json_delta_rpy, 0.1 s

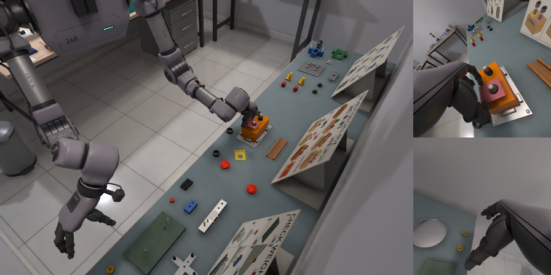R 562 -289 1039, 11 -1 -99, 5 -100 2, 96, tips 15 -12 123, 26 105 124, 5 106 125, -16 106 122, -40 102 103. L 397 442 878, 1 -1 -100, 40 -92 2, 23, tips 15 -20 109, 23 -72 110, 5 -45 63, -12 -43 56, -28 -40 51. Base. Camera 988 -228 1720, -55 41 -73, 62 79 -2

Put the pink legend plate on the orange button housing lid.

{"left": {"position": {"x": -0.1, "y": -0.2, "z": -1.7}, "grip": 0.08}}
